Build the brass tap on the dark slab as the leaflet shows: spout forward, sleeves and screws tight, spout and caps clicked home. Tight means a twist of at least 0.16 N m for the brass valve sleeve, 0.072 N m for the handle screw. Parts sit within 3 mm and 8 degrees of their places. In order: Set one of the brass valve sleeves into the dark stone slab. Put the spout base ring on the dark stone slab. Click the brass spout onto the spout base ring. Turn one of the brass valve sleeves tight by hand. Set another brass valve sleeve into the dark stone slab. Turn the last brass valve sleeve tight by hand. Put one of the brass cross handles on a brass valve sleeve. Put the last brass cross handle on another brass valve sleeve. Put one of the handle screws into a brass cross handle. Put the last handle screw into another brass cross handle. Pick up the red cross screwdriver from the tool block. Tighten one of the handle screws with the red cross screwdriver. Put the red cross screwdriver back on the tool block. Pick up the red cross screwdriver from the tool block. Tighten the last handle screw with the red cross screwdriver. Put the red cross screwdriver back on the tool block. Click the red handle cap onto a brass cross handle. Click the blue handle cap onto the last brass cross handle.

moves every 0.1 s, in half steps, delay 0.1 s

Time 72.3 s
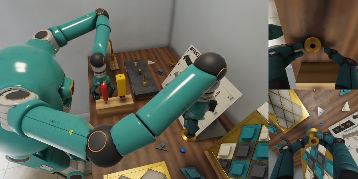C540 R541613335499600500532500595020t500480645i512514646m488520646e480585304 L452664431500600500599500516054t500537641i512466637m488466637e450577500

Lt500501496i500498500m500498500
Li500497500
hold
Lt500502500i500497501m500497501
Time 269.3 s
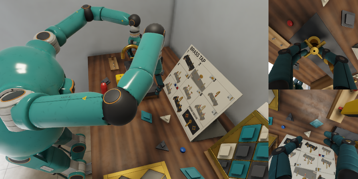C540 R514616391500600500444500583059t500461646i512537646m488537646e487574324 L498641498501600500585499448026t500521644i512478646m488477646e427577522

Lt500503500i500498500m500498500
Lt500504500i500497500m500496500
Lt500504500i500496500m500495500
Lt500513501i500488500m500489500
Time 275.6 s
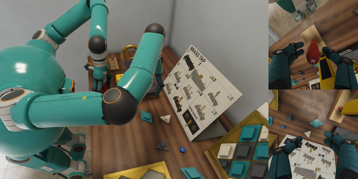C540 R515616391500600500444500583059t500461646i512537646m488537646e487574324 L460633406498600499540502592051t500534645i512466646m488467646e452551478

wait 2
L503500501t500498500i500502500m500502500
L504500502t500494499i500504499m500505499
L505502504t500498500i500502500m500502500
L502500503t500494499i500505499m500505499
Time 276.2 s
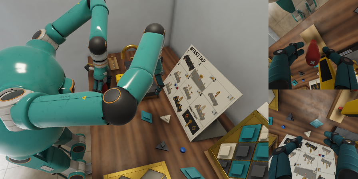C540 R515616391500600500444500583059t500461646i512537646m488537646e487574324 L460633406498600498540502592046t500532645i512469646m488469646e452552478

Lt500502501i500499501m500499501
hold
Lt500497501i500503501m500503501
Li500505500m500505500
Lt500495500m500505500
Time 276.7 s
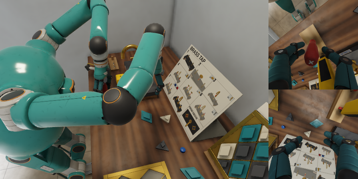C540 R514616391500600500444500583059t500461646i512537646m488537646e487574324 L460633407498600498540502592043t500530646i512470647m488470647e451552478

Lt500495500i500506500m500505500
Lt500495500i500505500m500505500
Lt500495500i500505500m500505500
Lt500495500i500506500m500505500
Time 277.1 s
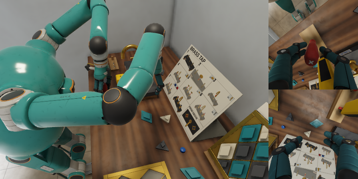C540 R514616391500600500444500583059t500461646i512537646m488537646e487574324 L460633407498600498540502592030t500524646i512477647m488476647e451552478

Lt500495500i500505500m500505500
Lt500495500i500505500m500505500
Lt500499500i500501500m500505500
Lt500498499i500502499m500501499
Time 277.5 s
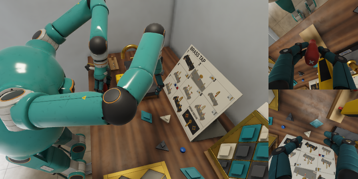C540 R514616391500600500444500583059t500461646i512537646m488537646e487574324 L460633407498600498540502592022t500520646i512480647m488481647e451552478

Lt500488495i500510496m500508497
Lt500477490i500517493m500515494
Lt500472486i500522491m500521492
Li500522491
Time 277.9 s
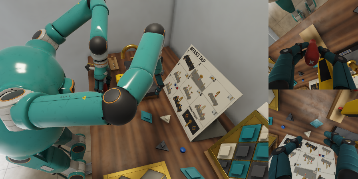C540 R515616391500600500444500583059t500461646i512537646m488537646e487574324 L460633407498600498540502592019t500518645i512481646m488483646e451552478

Lt500477489i500520492m500517493
L500492500t500482492i500516494m500513495
L500482500
L500470500
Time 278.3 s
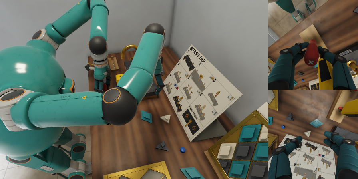C540 R515616391500600500444500583059t500461646i512537646m488537646e487574324 L460632407498600498540502592018t500518645i512481646m488483646e451551478

L501464502
L501460502t500479491i500519493m500515494
L501458502t500477489i500521492m500517493
L500458500t500474487i500523491m500519492
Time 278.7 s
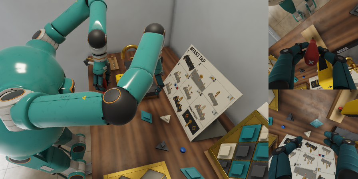C540 R515616391500600500444500583059t500461646i512537646m488537646e487574324 L460624407498600498540502592018t500518645i512481646m488483646e448548480

L500460500
L500460500
L501464502
L500470500
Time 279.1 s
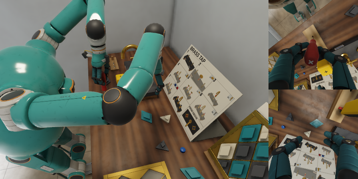C540 R515616391500600500444500583059t500461646i512537646m488537646e487574324 L460615407498600498540502592018t500517645i512481646m488483646e446545480

L500478500
L500486500
hold
hold
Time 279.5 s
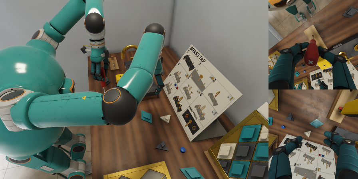C540 R514616391500600500444500583059t500461646i512537646m488537646e487574324 L460611407498600498540502592018t500517645i512481646m488483646e445544480

hold
L497498515
L493496535
L489496553
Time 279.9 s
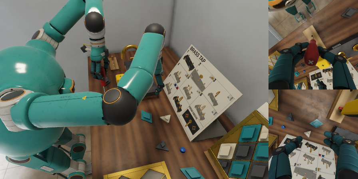C540 R515616391500600500444500583059t500461646i512537646m488537646e487574324 L460610411498600499540502592018t500517645i512481646m488483646e443544484

L486496564497502499500
L484496572e456506570
L482496580499502498500
L482500583
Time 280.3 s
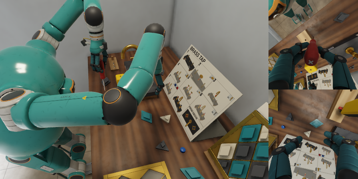C540 R515616391500600500444500583059t500461646i512537646m488537646e487575324 L457610426499600497541503591018t500517645i512481646m488483646e434546499

L482504583
L482508583501502502500
L483508585
L486506587
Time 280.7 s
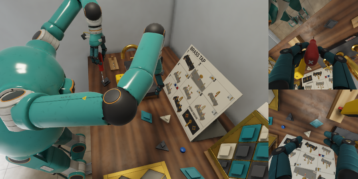C540 R515616391500600500444500583059t500461646i512537646m488537646e487574324 L453611445499600497542503591018t500517645i512481646m488483646e421552514

L489506588502502499500
L494508587e429526544
L498510587
L503510584
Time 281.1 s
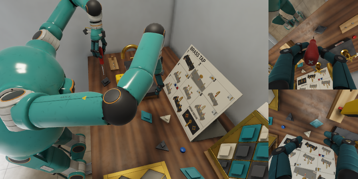C540 R514615391500600500444500583059t500461646i512537646m488537646e487574324 L451613464500600497543503590018t500517645i512481646m488483646e406558525

L508510584
L511510586
L514512587
L515512584
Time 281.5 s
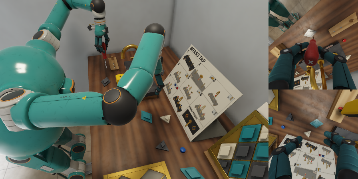C540 R515616391500600500444500583059t500461646i512537646m488537646e487574324 L453615483499600497543503590018t500517645i512481646m488483646e394564530

L517514583
L519518579
L520522577
L522524568
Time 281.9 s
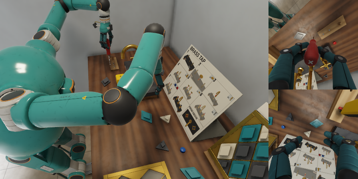C540 R515616391500600500444500583059t500461646i512537646m488537646e487574324 L457619501499600497543503590018t500517645i512481646m488483646e389568531

L524528556t500475488i500523490m500519492
L519528540
L514524527
L507514512
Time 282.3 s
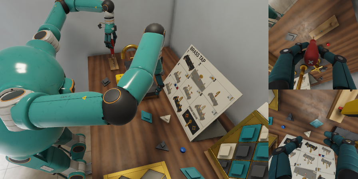C540 R515616391500600500444500583059t500461646i512537646m488537646e487574324 L461625510499600497543503590018t500517645i512481646m488484646e389569532

L502504503
hold
hold
L497500499
L497502499
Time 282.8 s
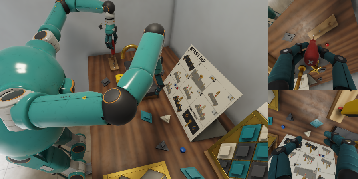C540 R515616391500600500444500583059t500461646i512537646m488537646e487574324 L461626511500600497543503590018t500517645i512481646m488484646e389569532

L497506499
L495508499
L495508499
L497506499
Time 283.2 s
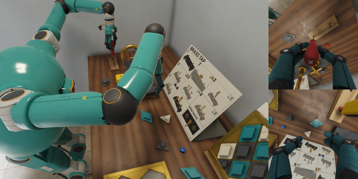C540 R515616391500600500444500583059t500461646i512537646m488537646e487574324 L460628510500600497543503590018t500517645i512481646m488484646e389569532

L497504499
hold
hold
L500500500
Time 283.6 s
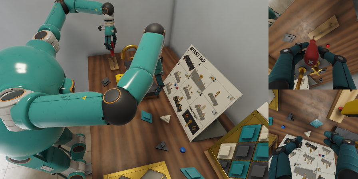C540 R514616391500600500444500583059t500461646i512537646m488537646e487574324 L460628510500600497543503590018t500517645i512481646m488484646e388570532

hold
hold
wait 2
L498500501
hold
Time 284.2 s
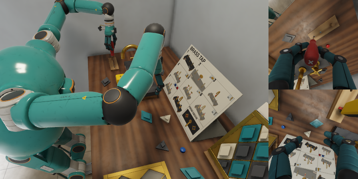C540 R514616391500600500444500583059t500461646i512537646m488537646e487574324 L460628510500600497543503590018t500517645i512481646m488484646e388570532

hold
L501502502
hold
hold
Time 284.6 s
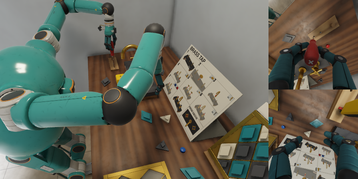C540 R514616391500600500444500583059t500461646i512537646m488537646e487574324 L460628511500600497543503590018t500517645i512481646m488484646e388570532

hold
hold
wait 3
L500500500
L500498500
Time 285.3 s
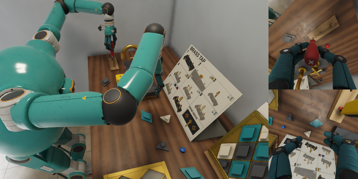C540 R514616391500600500444500583059t500461646i512537646m488537646e487574324 L460628511499600497543503590018t500517645i512482646m488484646e388570532

L503496501
L503494501
L500494500
L500496500
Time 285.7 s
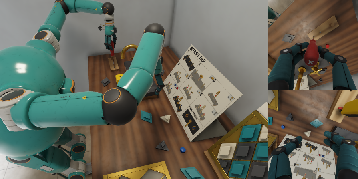C540 R515616391500600500444500583059t500461646i512537646m488537646e487574324 L460627511499600497543503590018t500517645i512481646m488484646e388569532

hold
L500498500
hold
hold
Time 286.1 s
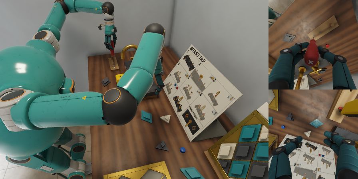C540 R515616391500600500444500583059t500461646i512537646m488537646e487574324 L460627511499600497543503590018t500517645i512481646m488484646e388569532

hold
hold
hold
hold
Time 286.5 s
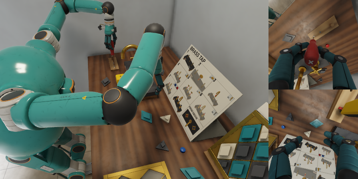C540 R515616391500600500444500583059t500461646i512537646m488537646e487574324 L460627511500600497543503590018t500517645i512481646m488484646e388569532

hold
hold
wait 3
L499500503
hold
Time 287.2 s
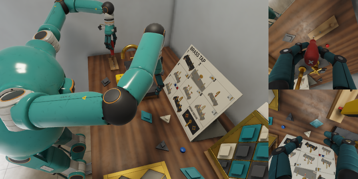C540 R515616391500600500444500583059t500461646i512537646m488537646e487574324 L460627511500600497543503590018t500517645i512481646m488484646e388569532

Lt500476489i500524490
hold
L501500502
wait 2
L498500501
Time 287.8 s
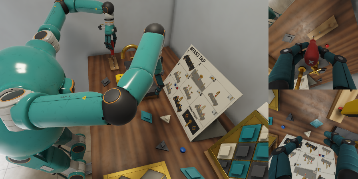C540 R515616391500600500444500583059t500461646i512537646m488537646e487574324 L460627511500600497543503590018t500518645i512482646m488484646e388570532

hold
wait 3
L501500497
hold
L500502500
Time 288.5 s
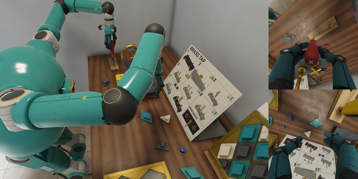C540 R514616391500600500444500583059t500461646i512537646m488537646e487574324 L460627511500600497543503590018t500518645i512482646m488484646e388570532

L500504500
L500506500
L500506500
L500504500
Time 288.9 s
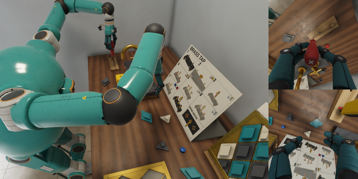C540 R515616391500600500444500583059t500461646i512537646m488537646e487574324 L460628511500600497543503590018t500518645i512482646m488484646e388570532

L500504500
L500504500
hold
hold
hold
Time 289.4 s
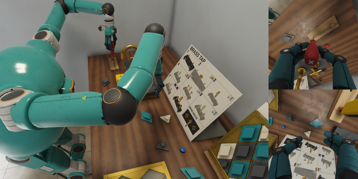C540 R514616391500600500444500583059t500461646i512537646m488537646e487574324 L460629511500600497543502590018t500517645i512482646m488484646e388570532

L498506501
hold
L500508500
hold
hold
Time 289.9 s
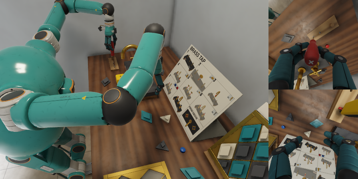C540 R514616391500600500444500583059t500461646i512537646m488537646e487574324 L460629511500600497543502590017t500517645i512482646m488484646e388570532

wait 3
L498504501
L498502501
L500498500
L500496500
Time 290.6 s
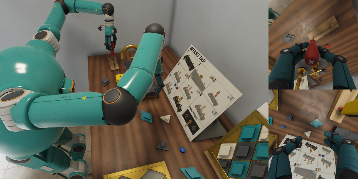C540 R514616391500600500444500583059t500461646i512537646m488537646e487574324 L460629511500600497543503590018t500518645i512482646m488484646e388570532

L500494500
L500494500
L500494500
L502494499
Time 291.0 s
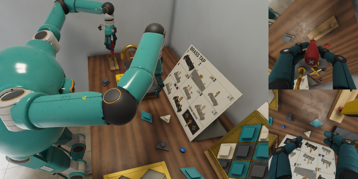C540 R514616391500600500444500583059t500461646i512537646m488537646e487574324 L460627511500600497543503590018t500518645i512482646m488484646e388570532

hold
L500498500
L500498500
hold
hold
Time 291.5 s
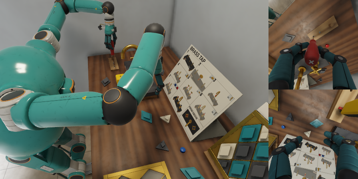C540 R514616391500600500444500583059t500461646i512537646m488537646e487574324 L460627511500600497543503590018t500518645i512482646m488484646e388570532

hold
L501484497501500502500
L501468490
L499460479501500502500
L496460470
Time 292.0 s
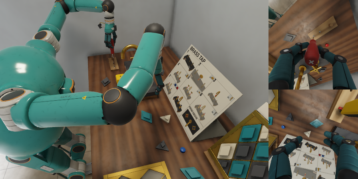C540 R515616391500600500444500583059t500461646i512537646m488537646e487574324 L460622510499600498543502590017t500518645i512482646m488484646e390569532

L491464457501500502500
L486470445
L482478434e510484494
L481482425
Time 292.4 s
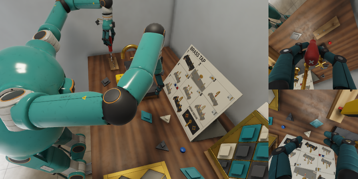C540 R515616391500600500444500583059t500461646i512537646m488537646e487574324 L458615499498600499543502590017t500518645i512482646m488484646e392566531

L481484421
L479484417
L482486418
L484490419e536476483
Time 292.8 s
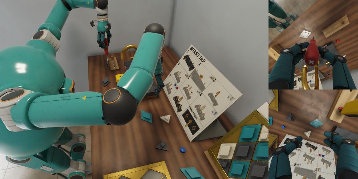C540 R515616391500600500444500583059t500461646i512537646m488537646e487574324 L454611482498600499543502590017t500518645i512482646m488484646e398563529

L487492419
L491494422
L495496424
L498498427
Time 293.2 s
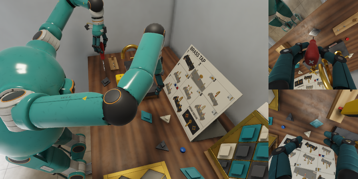C540 R514616391500600500444500583059t500461646i512537646m488537646e487574324 L451610464498600499543502590017t500518645i512482646m488484646e408557523

L504498424e555470463
L508496423
L511496424498498501500
L511496424
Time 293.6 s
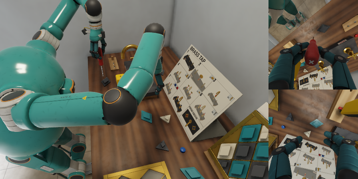C540 R514616391500600500444500583059t500461646i512537646m488537646e487574324 L452609448498600499542502591017t500518645i512482646m488484646e421551514

L511496424
L512498421499500498500
L513500423e546476436
L515502424
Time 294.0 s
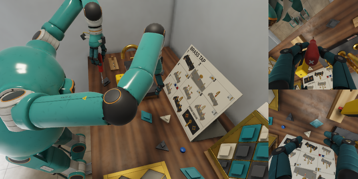C540 R515616391500600500444500583059t500461646i512537646m488537646e487574324 L455609431498600499542502591017t500518645i512482646m488484646e433546500

L517504423500498500500
L516506421
L515510431499498498500
L513514444497498499500
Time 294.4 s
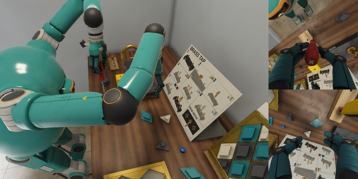C540 R515616391500600500444500583059t500461646i512537646m488537646e487574324 L458610414498600499541502591017t500518645i512482646m488484646e442544485

L511518463
L505518481
L502512492
hold
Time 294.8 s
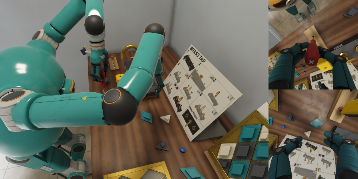C540 R515616391500600500444500583059t500461646i512537646m488537646e487574324 L460614406498600498540503592017t500518645i512482646m488484646e446545480

hold
hold
L498504501
L498508504
L498512504
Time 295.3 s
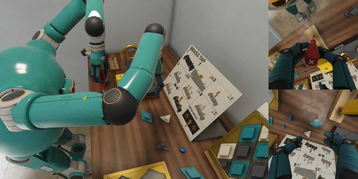C540 R514616391500600500444500583059t500461646i512537646m488537646e487574324 L460615406498600498540503592017t500518645i512482646m488484646e446545480

L498516501i500524489m500517493
L500518500
L500518500
L500516500
